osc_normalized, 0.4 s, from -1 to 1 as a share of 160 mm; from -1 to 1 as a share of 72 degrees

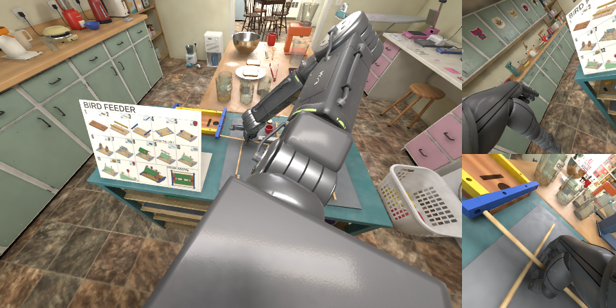R 277 -532 12, -3 17 -98, 35 -92 -17, 7, tips 15 25 91, 14 54 93, 5 37 62, -8 34 55, -18 33 50. L 532 171 192, 25 -7 -97, -93 25 -26, 81, tips 13 10 103, 18 -89 104, 3 -90 105, -11 -90 102, -24 -88 86. Base. Head -60 52. Camera 90 -66 559, 31 -53 -79, -87 -50 0

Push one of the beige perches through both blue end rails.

[0.003, 0.001, 0.007, 0.000, 0.000, 0.000, 0.86, -0.001, 0.010, -0.002, 0.005, -0.015, -0.005, 0.000, 0.000, 0.000, 0.000, 0.000, 0.000, 0.000, 0.000, 0.000, 0.000, 0.000, 0.000, 0.000, 0.000, 0.000, -1.00, 0.000, 0.000, 0.000, 0.000, 0.000, 0.000, 0.000, 0.000, 0.000, 0.000, 0.000, 0.000, 0.000, 0.000, 0.000, 0.000, 0.000, 0.000, 0.000, 0.000]
